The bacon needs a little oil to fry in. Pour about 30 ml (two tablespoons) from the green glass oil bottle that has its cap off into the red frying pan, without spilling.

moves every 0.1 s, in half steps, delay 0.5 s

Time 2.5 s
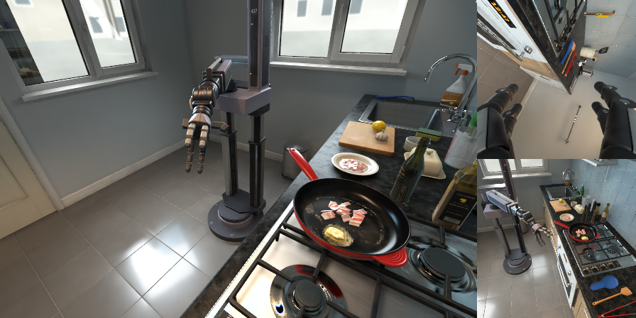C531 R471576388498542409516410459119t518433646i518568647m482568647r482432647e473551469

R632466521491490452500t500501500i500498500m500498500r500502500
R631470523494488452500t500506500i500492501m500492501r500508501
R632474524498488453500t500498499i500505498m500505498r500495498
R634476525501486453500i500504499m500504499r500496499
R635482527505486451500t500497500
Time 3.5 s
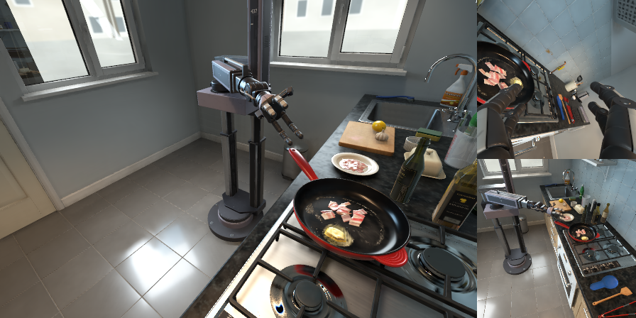C531 R538559399532513406445422470110t518436647i518563647m482563647r482437647e510551480

R636500535522486459500t500501500i500499500m500499500r500501500
R638500536524486460500t500506501i500490501m500490501r500510501
R630500535524486463500t500496500i500502499m500502499r500498499
R619500533524488466500t500501500i500496500m500496500r500504500
R603500530522490471500t500497499i500505499m500505499r500495499
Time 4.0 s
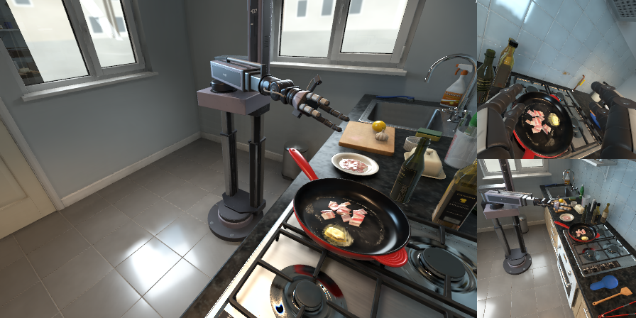C531 R572557406548510413425453453103t518441647i518560647m482560647r482440647e531551482

R584500525517492477500
R560500520512494484500
R538500514509496489500
R520500507505496494500
hold
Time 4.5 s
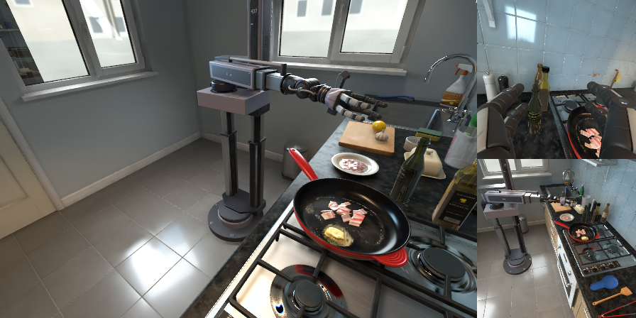C531 R603557415560511421421489439098t518442647i518556647m482556647r482444647e551551483

hold
hold
hold
R500506500e500506500
R500516500e500516500
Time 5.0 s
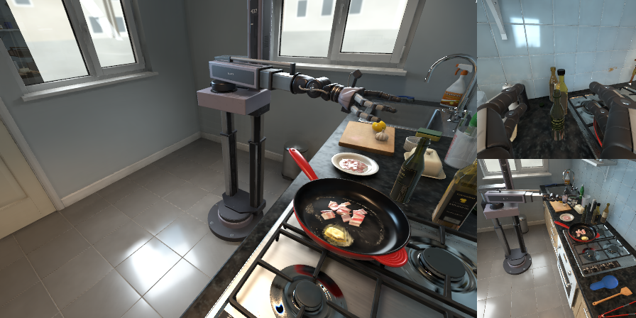C531 R613557417564511424423500436103t518441647i518560647m482560647r482440647e558551484

R500530500e502530501
R500542500e502540501
R500550500e502546501
R500558500e502548501
R500560500e503548500
R500556500e502546501
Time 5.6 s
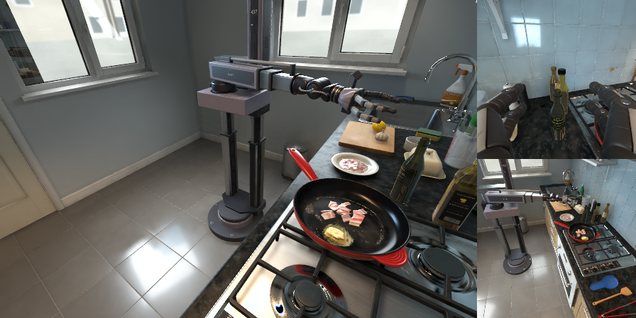C531 R613559418564511424423500436103t518441647i518560647m482560647r482440647e557554484

R500554500e502546501
R500552500e502546501
R500550500e502546501
R500552500e502546501
R500554500e500546500
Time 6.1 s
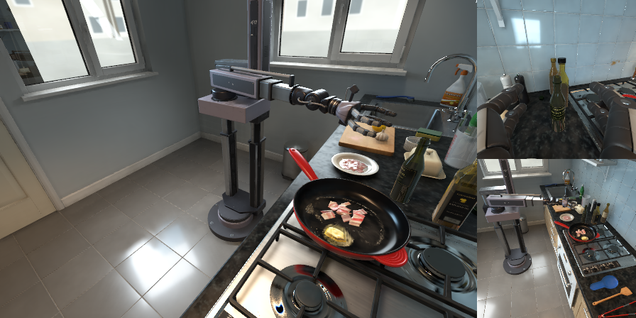C531 R613572418564512424423500436103t518441647i518560647m482560647r482440647e558566484

R500552500e500546500
R500552500e500546500
R500552500e502546501
R500550500e502546501
R500550500e502546501
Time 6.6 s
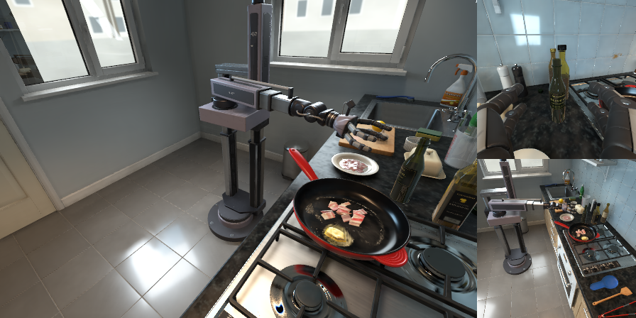C531 R613585418564512424423500436103t518441647i518560647m482560647r482440647e558579484

R500552500e500546500
R500552500e500548500
R500544500e500548500
R500530500e502538501
R500518500e502522501
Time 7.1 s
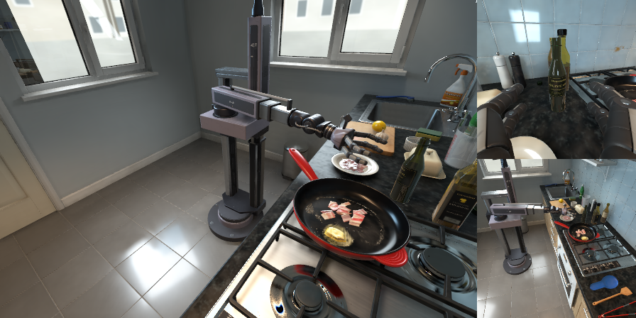C531 R613597418564512424423500436103t518441647i518560647m482560647r482440647e558591484

hold
hold
hold
hold
R508500488t500503500i500498500m500498500r500502500
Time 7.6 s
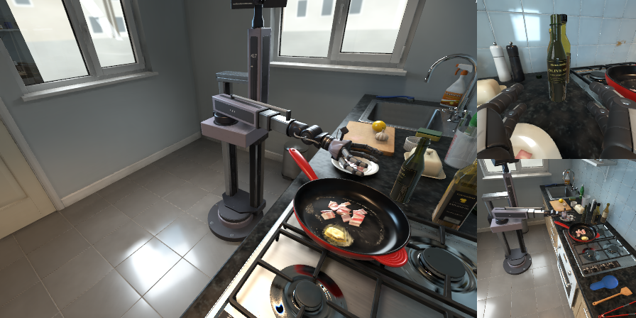C531 R613608418564511424423500436103t518441647i518560647m482560647r482440647e557601484

R518500476t500506501i500496501m500496501r500504501
R532500456t500515500i500483501m500483501r500517501
R543500444t500503500i500496500m500496500r500504500
R552500434i500498499m500498499r500502499
R554500433500502500500t500499500i500498499m500498499r500502499
R549500439t500501499i500497499m500497499r500503499
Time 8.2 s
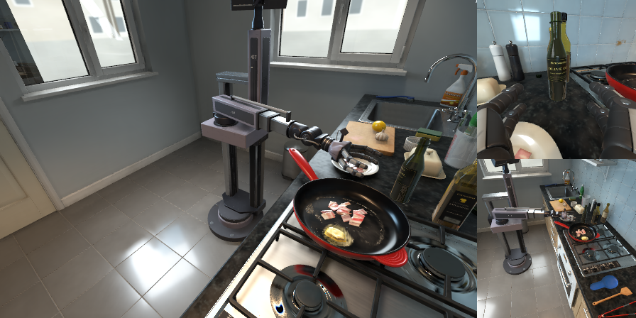C531 R614608416564510424423500436101t518442647i518559647m482559647r482441647e559601482

R540500453t500504500i500496500m500496500r500504500
R526500470i500498500m500498500r500502500
R514500483t500508500i500488500m500488500r500512500
R507500492t500501500i500499500m500499500r500501500
Rt500503500i500494500m500494500r500506500
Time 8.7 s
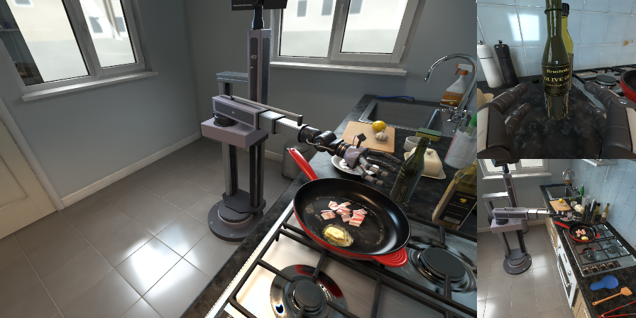C531 R626608401563511423423500436085t518449647i518550647m482550647r482450647e572601466

Rt500499500i500504500m500504500r500496500
R500500500
Rt500502500i500497500m500497500r500503500
Rt500505500
hold
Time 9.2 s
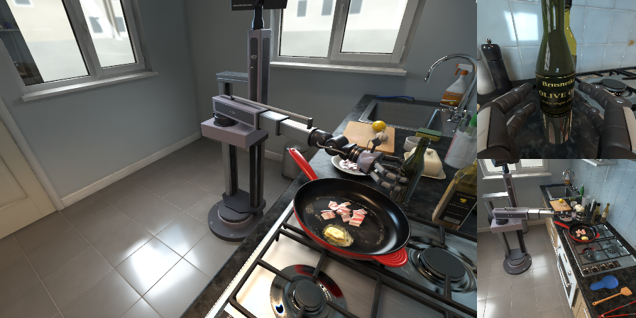C531 R631608395563511423423500436072t518454647i518543647m482543647r482457647e576601462

Rt500505500i500495500m500495500r500505500
Rt500505500i500495500m500495500r500505500
Rt500505500i500495500m500495500r500505500
Rt500505500i500495500m500495500r500505500
Rt500505500i500495500m500495500r500505500
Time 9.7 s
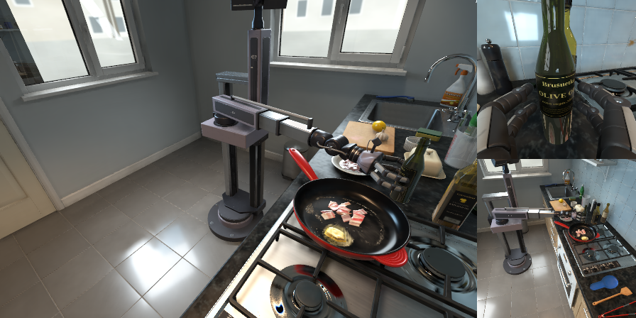C531 R631608395563511423423500436065t518458647i518540647m482540647r482460647e576601462

Rt500505500i500495500m500495500r500505500
Rt500505500i500495500m500495500r500501500
Rt500506499i500492498m500492498r500509498
Rt500515496i500478494m500478494r500523494
Rt500525492i500466487m500466487r500535487
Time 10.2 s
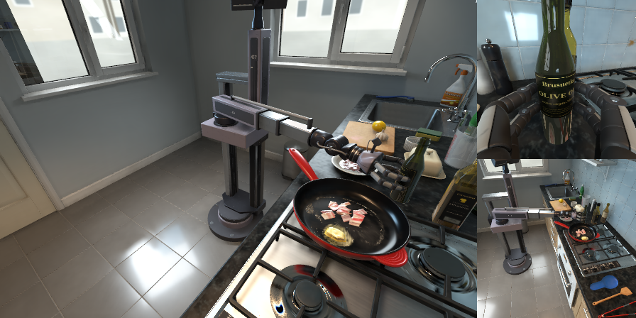C531 R631608395563511423423500436051t518466647i518533647m482533647r482466647e576601462

Rt500526491i500463486m500463486r500537486
hold
Ri500464486m500464486
hold
hold
R500496500
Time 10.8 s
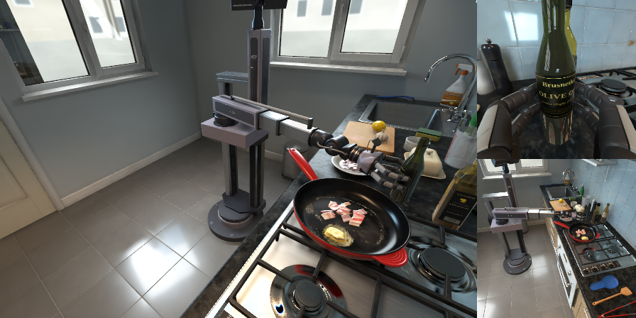C531 R631608395563511423423500436046t518469646i518531646m482531646r482469646e576601462

R500484500e498484499
R500466500e498468499
R499450502e498456499
R499438502e497452500
R500438500e497452500
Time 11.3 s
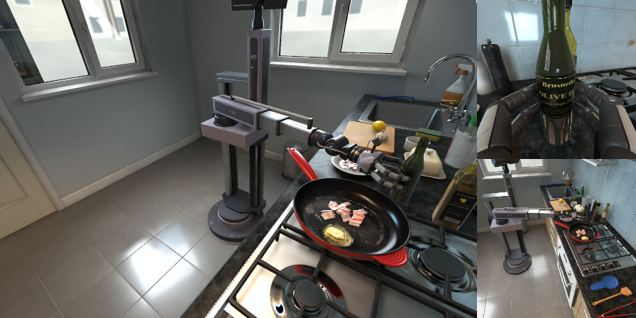C531 R631608395563511423423500436045t518469646i518531646m482530646r482469646e576601462

R500442500e498454499
R500444500e498452499
R499448502e498454499
R499456502e498454499
R500472500e498466499
